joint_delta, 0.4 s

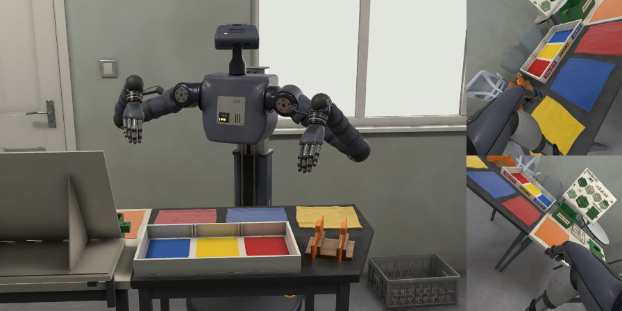R joints 8 67 21 141 85 -90 17, 357 -284 204, 1 0 -100, 87 50 1, 96, tips 15 -12 123, 21 106 124, 4 106 125, -13 107 122, -28 104 102. L joints -13 54 43 138 66 -98 21, 359 394 164, 0 0 -100, -100 0 0, 96, tips 15 12 123, 21 -106 124, 4 -106 125, -13 -107 122, -28 -104 102. Torso joints 681. Base. Camera 2117 925 661, -88 -40 -25, -41 91 -1

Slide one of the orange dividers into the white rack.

R509507483499497508505500t500500500i500500500m500500500r500500500l500500500 L498498503497501500495500 B589507598
